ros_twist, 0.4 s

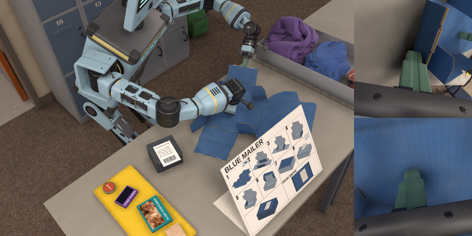R 563 -13 16, -15 28 -95, 4 -96 -29, 0. L 552 244 63, 0 -66 -75, 1 -75 66, 0. Base. Camera 881 -1136 1188, -33 61 -72, 92 39 -9

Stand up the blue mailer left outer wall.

right_twist: {linear: {x: 0.000, y: 0.000, z: 0.000}, angular: {x: 0.00, y: 0.00, z: 0.00}}
right_gripper: {position: 0.000}
left_twist: {linear: {x: 0.000, y: -0.008, z: -0.013}, angular: {x: 0.08, y: -0.01, z: 0.00}}
left_gripper: {position: 0.000}
cmd_vel: {linear: {x: 0.000, y: 0.000}, angular: {z: 0.000}}
